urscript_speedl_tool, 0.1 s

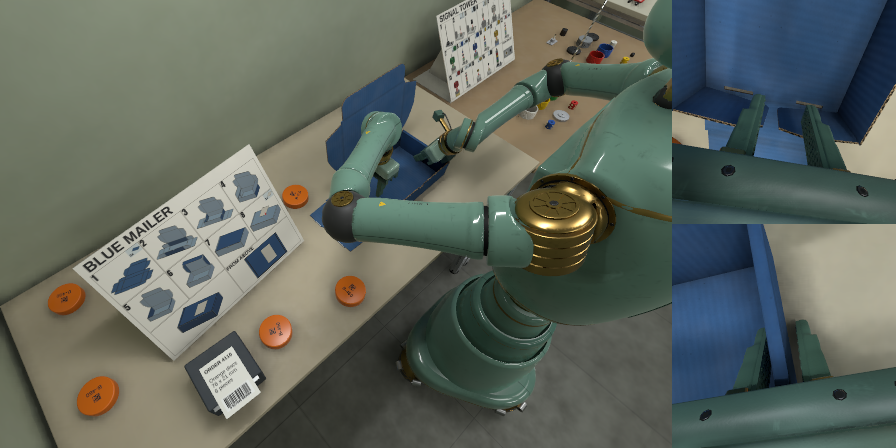R 273 847 823, -39 81 44, 72 -4 69, 24. L 107 794 649, 0 100 0, 69 0 -73, 36. Base. Camera 868, 0 83 55, 100 -1 0

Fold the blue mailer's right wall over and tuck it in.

speedl(in_tool([-0.003, 0.008, 0.001, -0.18, -0.02, -0.24]), a=5) # right
rq_move(200) # right
speedl(in_tool([0.000, 0.000, 0.000, 0.00, 0.00, 0.00]), a=5) # left
rq_move(171) # left
set_base([0.000, 0.000, 0.00])
